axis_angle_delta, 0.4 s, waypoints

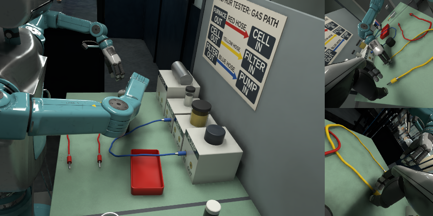R 467 212 17, 13 10 -99, -33 94 5, 28, tips 15 25 125, 21 68 126, 4 68 126. L 428 366 108, 16 4 -99, -52 85 -5, 29, tips 15 -25 124, 21 -68 126, 4 -69 125. Base. Camera 325 -806 656, 25 82 -51, 97 -22 11

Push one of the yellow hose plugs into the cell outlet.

right position: 0.0 0.0 -0.3; rotation: 0.02 -0.12 -0.99 0.6; gripper: 1.7; thumb: 0.0 0.6 0.0; index: 0.0 -0.7 0.0; middle: 0.0 -0.6 0.0
left position: 0.0 0.0 0.0; rotation: -0.57 -0.09 -0.82 0.5; gripper: 2.9; thumb: 0.0 0.0 0.0; index: 0.0 0.0 0.0; middle: 0.0 -0.1 0.0
base: -0.1 0.1 0.0
